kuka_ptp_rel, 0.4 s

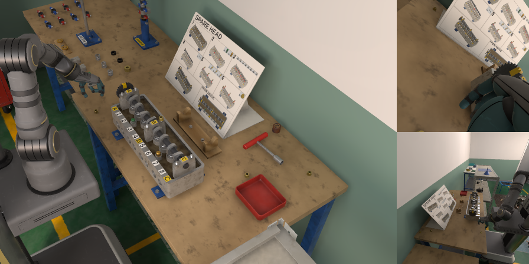R joints -60 7 1 125 -47 57 116, 318 245 94, 0 -1 -100, 90 -43 1, 29, tips 13 11 104, 13 68 105, 5 37 62. Torso joints 485. Base. Camera -20 -934 1101, 39 58 -72, 84 -55 2

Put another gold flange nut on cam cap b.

PTP_REL {A1 -4.41, A2 3.48, A3 -4.42, A4 1.56, A5 -3.30, A6 -5.11, A7 3.49}
GRIP(28.9)
